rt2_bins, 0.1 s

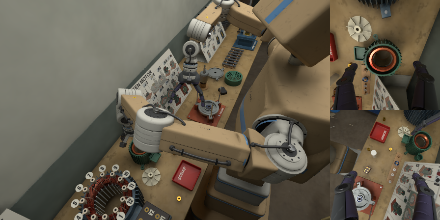R 347 -5 221, -5 41 -91, 97 24 6, 126, tips 0 -74 146, 0 74 146. L 502 220 123, 5 -5 -100, 100 8 5, 126, tips 0 75 146, 0 -74 147. Base. Camera 146 553 862, 33 -57 -76, -91 -41 -9

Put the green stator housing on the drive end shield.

0 131 135 126 134 128 119 0 128 128 128 128 128 128 128 129 128 131 128 116 0 128 128 128 128 128 128 128 128 128
